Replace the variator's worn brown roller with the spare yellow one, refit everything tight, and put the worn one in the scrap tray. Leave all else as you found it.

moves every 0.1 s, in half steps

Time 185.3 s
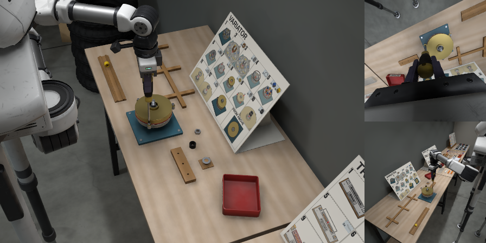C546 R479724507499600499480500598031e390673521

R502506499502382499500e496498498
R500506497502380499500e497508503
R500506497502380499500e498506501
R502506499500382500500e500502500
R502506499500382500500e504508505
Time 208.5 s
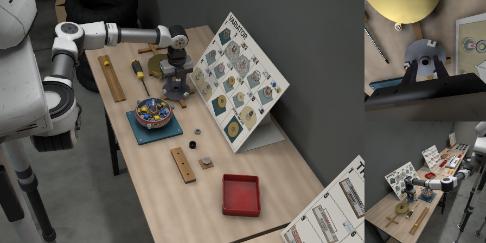C546 R501778566500600500593500536040e418703535

R499462493500504500500
R494446484500512500500
R488440468500528500500
R483444446500546500500
R477444430500562500500
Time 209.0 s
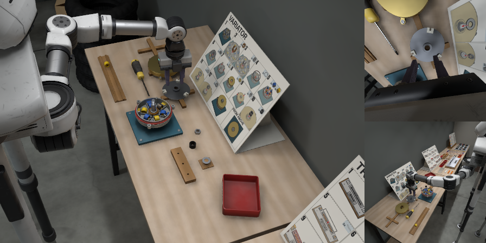C546 R499765559500600500599500516040e413695533

R467442420500572500500
R465442417498574501500
R470446420498570501500
R475456429498562501500
R479472439498552501500
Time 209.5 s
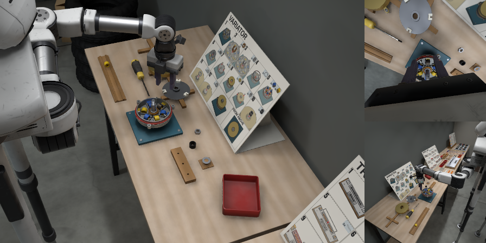C546 R491751538500600501589500455040e401688530

R483494453498538501500
R488518465498526501500
R492536478500514500500
R495548491500506500500
R499546498
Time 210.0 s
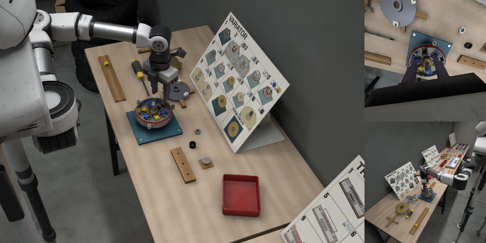C546 R488756530500600501578501437040e398690529

R501534502
R501518502
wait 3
R500500500500500500479
hold
hold
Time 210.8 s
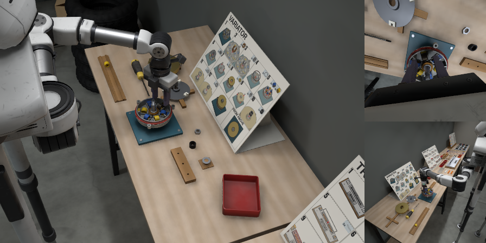C546 R488761531500600501578501437040e398693530

hold
hold
hold
R500506500
R499514498
